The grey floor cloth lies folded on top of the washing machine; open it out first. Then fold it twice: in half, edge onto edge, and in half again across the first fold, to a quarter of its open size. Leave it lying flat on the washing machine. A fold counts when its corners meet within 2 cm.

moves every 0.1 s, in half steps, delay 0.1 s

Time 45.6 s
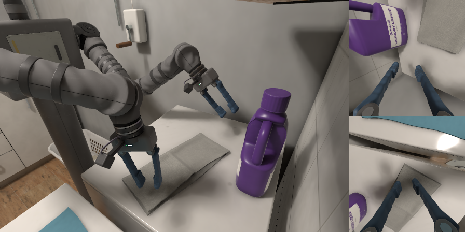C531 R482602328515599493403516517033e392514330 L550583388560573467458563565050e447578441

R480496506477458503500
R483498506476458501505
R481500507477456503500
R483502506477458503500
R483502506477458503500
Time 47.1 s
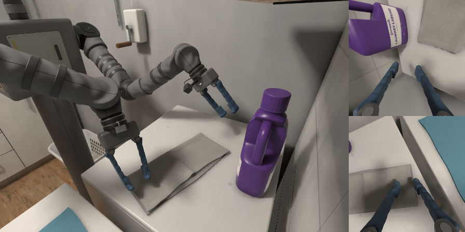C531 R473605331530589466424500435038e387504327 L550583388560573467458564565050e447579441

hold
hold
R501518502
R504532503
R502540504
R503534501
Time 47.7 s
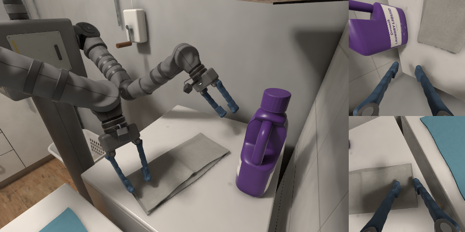C531 R474608331530589466425500434038e388506327 L550583388560573467458564565050e447579441

R500526500
R500516500500500500487
R500510500
R500506500500500500490
R500506500500500500490
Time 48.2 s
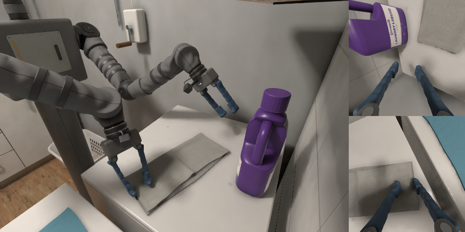C531 R474612331530589466425500434028e389509327 L550583388560573467458564565050e447579441

R500504500500500500490
R498504501500500500490
R498506501500500500490
R497506499498500501492
R499506498498500501494
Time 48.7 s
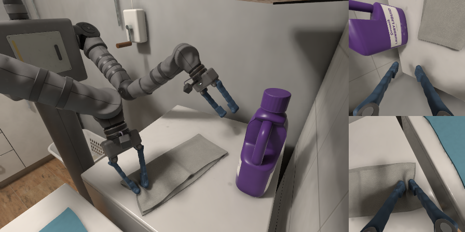C531 R474613331530589466425501434008e389510327 L550583388560573467458564565050e447579441

hold
hold
R512476510502498499500
R525448523503496496500
R544418538503494492490
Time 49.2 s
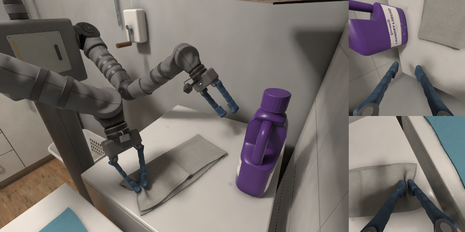C531 R475612332530589466425501434006e389509328 L550583388560573467458564565050e447579441

R555406550504494491500
R565402557505494488500
R570408563505494488500
R579418570505492488500
R587434577506492486500
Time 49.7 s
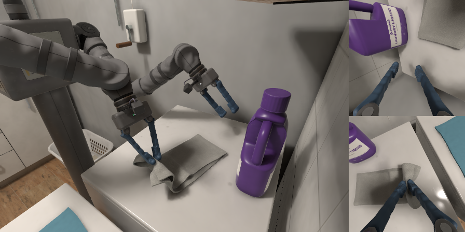C531 R486593343538588470428508431005e391502332 L550583388560573467458564565050e447579441

R594454582506492486500
R596478586505492484500
R597504588505490484500
R593528585505490484500
R586544575506492486500
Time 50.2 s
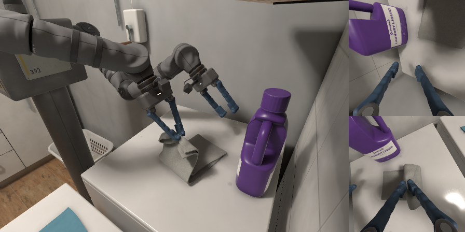C531 R505587359547585476433516428005e400504344 L550583388560573467458564565050e447579441

R571552565506492486500
R546542542
R524524521
hold
hold
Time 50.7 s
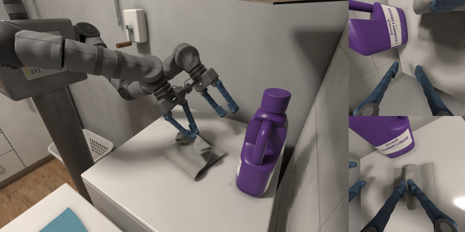C531 R517595369553582480437523426004e407515354 L550583388560573467458564565050e447579441

hold
hold
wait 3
R514516509501498497500
R525532519503496496500
R536550526504496494500
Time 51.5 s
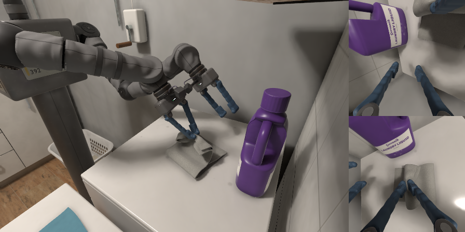C531 R517595369554582480437523426004e408516355 L550583388560573467458564565050e447579441

R541558526503496492500
R537558524503494492500
R532552519501496493516
R522532513502498495500
hold
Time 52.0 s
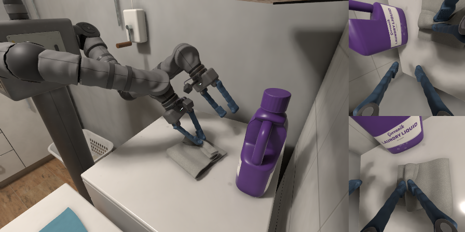C531 R524606374557580484440527424004e411528363 L550583388560573467458564565050e447579441

R505502502
hold
hold
hold
hold
R493472495
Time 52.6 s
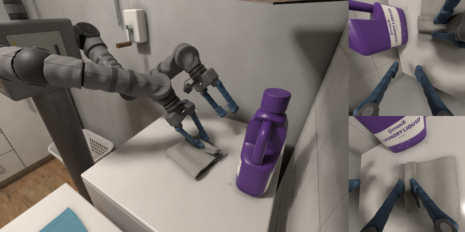C531 R526608375558580484441528424021e411530364 L550583388560573467458564565050e447579441

R484444486500500500513
R463416467
R442408453500500500534
R423410438
R415416431501500502526
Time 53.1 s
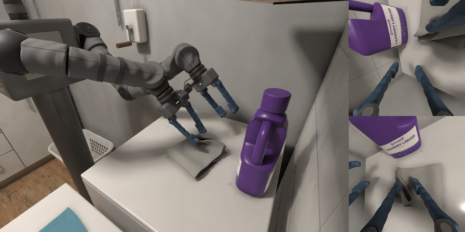C531 R520595370559579484441528424047e408519355 L550583388560573467458564565050e447579441

R420426436
R432436447
R456458466
hold
hold
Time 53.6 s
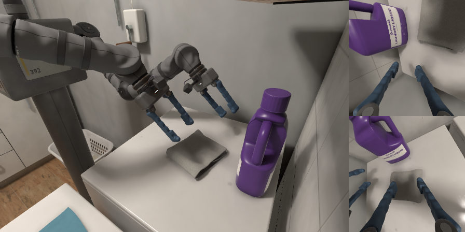C531 R506582359559579484441528424060e396503338 L550583388560573467458564565050e447579441

hold
hold
hold
hold
hold
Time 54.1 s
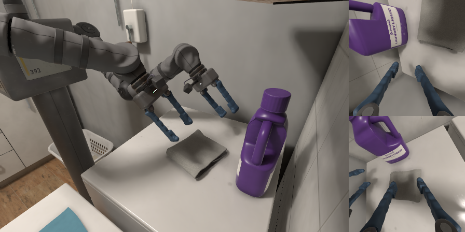C531 R506581359558580484441528424060e395503337 L550583388560573467458564565050e447579441

hold
hold
hold
hold
hold
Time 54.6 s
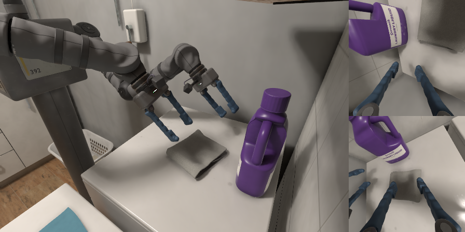C531 R506581359558580484441528424060e395503337 L550583388560573467458564565050e447579441

done
